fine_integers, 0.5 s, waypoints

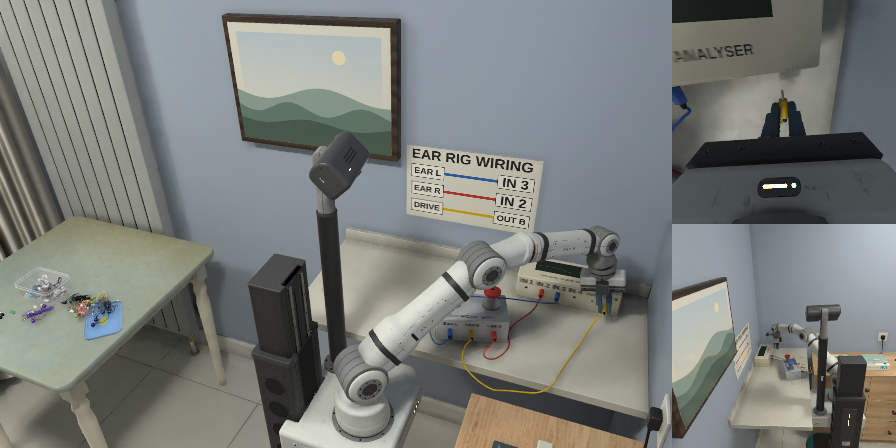R 603 490 65, 21 0 -98, 98 0 21, 11. Base. Camera 472 -897 1144, -38 76 -53, 91 41 -6
60291,49034,6479,21154,21058,2247,1064,0,0,0

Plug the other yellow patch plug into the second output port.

61355,51045,4531,21142,21062,2276,0,25,0,-1
